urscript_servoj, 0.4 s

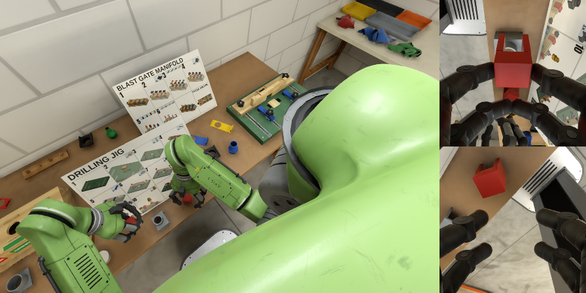R joints -18 -48 69 85 136 145 -77, 296 -68 123, -17 18 -97, -75 -66 1, 44, tips 19 -30 146, 18 30 147, -18 30 146, -18 -30 146. L joints -4 -47 65 99 133 154 -53, 333 108 179, 0 -29 -96, 100 0 0, 26, tips 18 21 146, 18 -21 146, -18 -6 141, -18 6 141. Torso joints 848. Base. Camera 84 -41 818, 40 -31 -86, -61 -79 0
servoj([-0.3115, -0.8449, 1.2130, 1.4770, 2.3787, 2.5347, -1.3414]) # right
rq_move(167) # right
set_thumb([0.019, -0.030, 0.146]) # right
set_index([0.018, 0.030, 0.147]) # right
set_middle([-0.018, 0.030, 0.146]) # right
set_ring([-0.018, -0.030, 0.146]) # right
servoj([-0.0638, -0.8137, 1.1396, 1.7245, 2.3296, 2.6907, -0.9311]) # left
rq_move(202) # left
set_thumb([0.018, 0.021, 0.146]) # left
set_index([0.018, -0.021, 0.146]) # left
set_middle([-0.018, -0.006, 0.141]) # left
set_ring([-0.018, 0.006, 0.141]) # left
set_torso([0.848])
set_base([0.000, 0.000, 0.0000])

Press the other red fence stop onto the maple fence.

servoj([-0.2996, -0.6532, 1.1960, 1.1964, 2.4070, 2.4848, -1.6266]) # right
set_thumb([0.019, -0.030, 0.147]) # right
set_index([0.018, 0.029, 0.146]) # right
set_middle([-0.018, 0.029, 0.146]) # right
servoj([-0.0635, -0.8158, 1.1401, 1.7267, 2.3301, 2.6915, -0.9322]) # left
rq_move(231) # left
set_thumb([0.018, 0.008, 0.142]) # left
set_index([0.018, -0.003, 0.140]) # left
set_middle([-0.018, -0.004, 0.141]) # left
set_ring([-0.018, 0.003, 0.140]) # left
set_base([0.000, 0.000, -0.0001])
